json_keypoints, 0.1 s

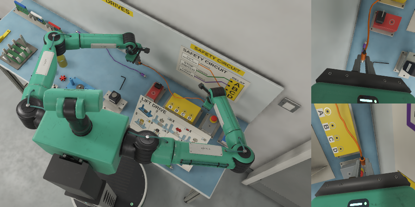R 509 -493 126, 15 6 -99, 94 -31 12, 15. L 642 -32 155, 6 -20 -98, -98 18 -10, 14. Base. Camera -225 -334 1637, 39 8 -92, 28 -96 4
{"right": {"points": [491.6, -500.4, 244.8, 493.0, -487.3, 124.3, 525.7, -498.1, 128.5]}, "left": {"points": [634.7, -7.2, 272.0, 625.6, -28.7, 153.0, 658.9, -34.8, 156.5]}, "base": [0.0, 0.0, 0.000]}

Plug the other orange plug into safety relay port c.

{"right": {"points": [479.2, -507.9, 245.9, 493.7, -477.1, 130.4, 512.5, -483.2, 132.8]}, "left": {"points": [621.9, -5.3, 266.4, 615.6, -48.6, 154.2, 635.7, -51.8, 156.1]}}
